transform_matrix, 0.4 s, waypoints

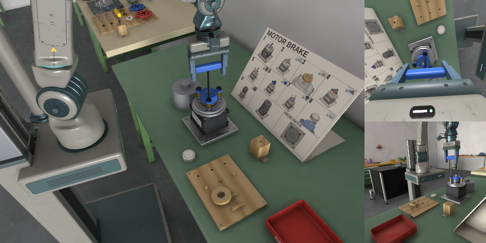R 484 -30 270, 0 1 -100, -100 7 0, 84. Base. Camera 247 -672 737, 15 70 -70, 95 -29 -8
matrix: -0.072 -0.997 0.000 0.484 -0.997 0.072 0.007 -0.030 -0.007 0.001 -1.000 0.270; gripper: 0.084
base: 0.000 0.000 0.000

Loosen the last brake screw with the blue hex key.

matrix: -0.774 -0.634 0.001 0.484 -0.634 0.774 0.008 -0.030 -0.006 0.006 -1.000 0.267; gripper: 0.074
